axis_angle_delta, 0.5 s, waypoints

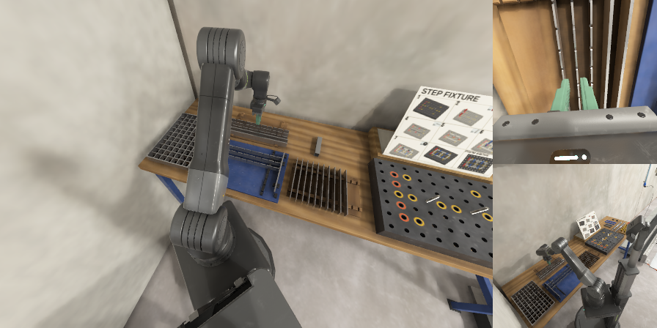R 474 -475 60, -1 0 -100, -65 76 0, 16. Base. Head -32 54. Camera -106 -41 659, 50 -30 -81, -52 -85 0

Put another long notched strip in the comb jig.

position: 1.3 -1.6 -2.9; rotation: -0.50 -0.69 -0.52 0.4
base: 0.0 0.0 0.0
